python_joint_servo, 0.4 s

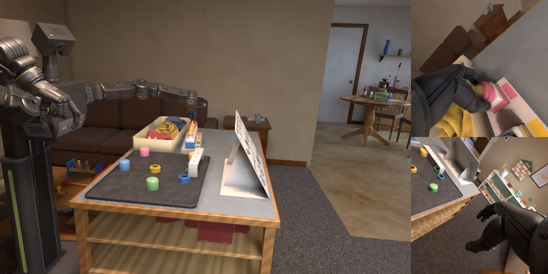R joints 30 127 -24 101 138 -60 -26, 384 -473 333, 0 0 -100, 96 29 0, 56, tips 13 5 105, 20 74 105, 5 74 105, -9 34 55, -18 33 50. L joints 98 47 -121 39 75 -78 92, 580 599 107, 0 0 -100, 10 -99 0, 41, tips 12 -12 105, 21 -66 105, 6 -66 105, -8 -34 50, -18 -33 45. Torso joints 668. Base. Camera 839 -1154 521, -10 96 -27, 99 11 4
right.servo_j([0.525, 2.211, -0.423, 1.768, 2.403, -1.043, -0.446])
right.gripper.move(0.056)
right.move_thumb(0.013, 0.005, 0.105)
right.move_index(0.020, 0.074, 0.105)
right.move_middle(0.005, 0.074, 0.105)
right.move_ring(-0.009, 0.034, 0.055)
right.move_little(-0.018, 0.033, 0.050)
left.servo_j([1.711, 0.815, -2.112, 0.677, 1.317, -1.355, 1.611])
left.gripper.move(0.041)
left.move_thumb(0.012, -0.012, 0.105)
left.move_index(0.021, -0.066, 0.105)
left.move_middle(0.006, -0.066, 0.105)
left.move_ring(-0.008, -0.034, 0.050)
left.move_little(-0.018, -0.033, 0.045)
torso.move(0.668)
base.move(0.000, 0.000, 0.000)

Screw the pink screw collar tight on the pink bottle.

right.servo_j([0.521, 2.209, -0.421, 1.767, 2.402, -1.041, -0.445])
right.move_index(0.020, 0.073, 0.105)
right.move_little(-0.017, 0.033, 0.050)
left.servo_j([1.822, 1.112, -2.102, 1.066, 1.271, -0.950, 1.017])
left.gripper.move(0.026)
left.move_thumb(0.015, -0.038, 0.098)
left.move_index(0.019, -0.052, 0.103)
left.move_middle(0.005, -0.052, 0.102)
left.move_ring(-0.009, -0.035, 0.048)
left.move_little(-0.018, -0.034, 0.043)
